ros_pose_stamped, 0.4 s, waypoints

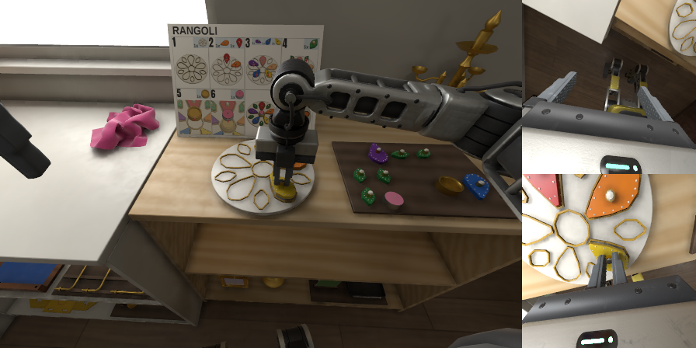R 418 -114 44, 0 0 -100, -29 -96 0, 12. L 282 219 264, 0 0 -100, 0 -100 0, 110. Base. Head -10 46. Camera 119 -14 383, 68 -12 -72, -17 -98 0
right_pose: {position: {x: 0.4177, y: -0.1141, z: 0.0436}, orientation: {x: -0.989, y: 0.147, z: 0.002, w: 0.002}}
right_gripper: {position: 0.0118}
left_pose: {position: {x: 0.2820, y: 0.2191, z: 0.2638}, orientation: {x: 1.000, y: 0.001, z: 0.000, w: 0.000}}
left_gripper: {position: 0.1100}
base: {forward: 0.0000, left: 0.0000, turn_left: 0.000}
head: {pan: -0.174, tilt: 0.804}

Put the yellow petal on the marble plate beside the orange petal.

right_pose: {position: {x: 0.4182, y: -0.1159, z: 0.0348}, orientation: {x: -0.990, y: 0.142, z: 0.000, w: 0.002}}
right_gripper: {position: 0.0004}
left_pose: {position: {x: 0.2820, y: 0.2192, z: 0.2636}, orientation: {x: 1.000, y: 0.001, z: 0.000, w: 0.000}}
base: {forward: -0.0002, left: 0.0000, turn_left: 0.000}
head: {pan: -0.171, tilt: 0.803}
